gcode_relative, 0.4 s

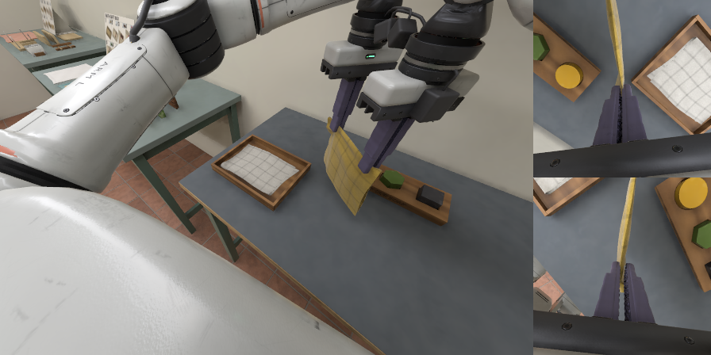R 452 -20 191, 0 -1 -100, 66 -75 0, 7. L 554 71 192, 0 0 -100, -66 75 0, 2. Base. Camera 138 37 445, 56 31 -76, 48 -88 0

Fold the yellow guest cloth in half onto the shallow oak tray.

T1 G91 G1 X0.0 Y0.0 Z0.0 A0.0 B0.0 C0.0 S5.9
T2 G91 G1 X0.0 Y0.0 Z0.0 A0.0 B0.0 C0.0 S0.0
M100 (base) 0.0 0.0 12.9
